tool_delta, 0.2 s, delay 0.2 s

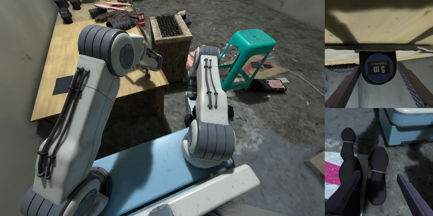R 220 711 428, 7 69 -72, -100 0 -10, 80. L -203 436 602, -69 41 60, -66 0 -76, 80. Camera 899, 0 84 54, 100 0 0

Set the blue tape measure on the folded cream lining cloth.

R500500500500500500501 L492500488
